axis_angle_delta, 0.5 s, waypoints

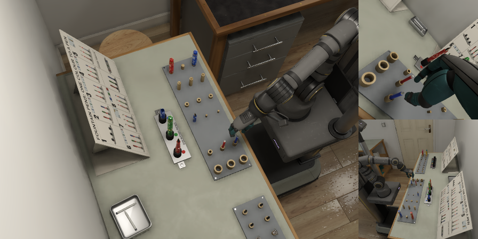R 365 87 965, 0 0 -100, 100 0 0, 14, tips 12 21 104, 12 58 105, 5 36 62. Base. Camera 776 476 2148, -19 -39 -90, -92 38 3

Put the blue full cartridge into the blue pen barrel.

position: -0.6 -0.2 -1.5; rotation: -0.49 0.84 -0.21 0.5; gripper: 1.4; thumb: 0.0 0.0 0.0; index: 0.1 -0.1 0.0; middle: 0.0 0.0 0.0
